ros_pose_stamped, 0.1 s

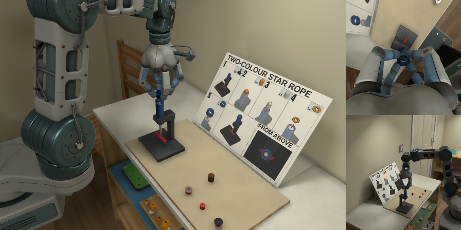R 520 47 1012, 0 -1 -100, -97 24 0, 29, tips 0 -24 157, 24 0 157, 0 24 157, -24 0 157. Camera 152 -636 1440, 43 71 -55, 86 -51 0
pose: {position: {x: 0.5204, y: 0.0473, z: 1.0122}, orientation: {x: 0.616, y: -0.788, z: 0.002, w: 0.001}}
gripper: {position: 0.0289}
thumb: {thumb_x: 0.0000, thumb_y: -0.0235, thumb_z: 0.1568}
index: {index_x: 0.0238, index_y: 0.0000, index_z: 0.1573}
middle: {middle_x: 0.0000, middle_y: 0.0244, middle_z: 0.1569}
ring: {ring_x: -0.0242, ring_y: 0.0000, ring_z: 0.1573}

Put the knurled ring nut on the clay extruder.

pose: {position: {x: 0.5161, y: 0.0520, z: 1.0090}, orientation: {x: 0.620, y: -0.784, z: -0.002, w: 0.000}}
gripper: {position: 0.0140}
thumb: {thumb_x: 0.0000, thumb_y: -0.0090, thumb_z: 0.1498}
index: {index_x: 0.0012, index_y: 0.0000, index_z: 0.1454}
middle: {middle_x: 0.0000, middle_y: 0.0019, middle_z: 0.1458}
ring: {ring_x: -0.0016, ring_y: 0.0000, ring_z: 0.1454}
